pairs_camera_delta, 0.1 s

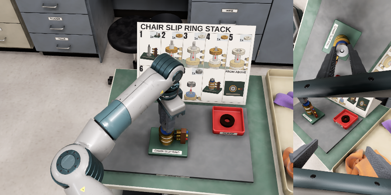R 457 144 912, -49 2 87, 83 -29 47, 128. L 65 88 1060, 4 62 78, -47 -68 57, 30. Camera 1013, -5 -63 -78

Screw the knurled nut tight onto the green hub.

R: position x=+0 y=+0 z=+0 rotation rx=+0.1 ry=+0.0 rz=+0.0 | L: position x=+0 y=+1 z=+1 rotation rx=+0.2 ry=+3.1 rz=+3.9 grip=-11
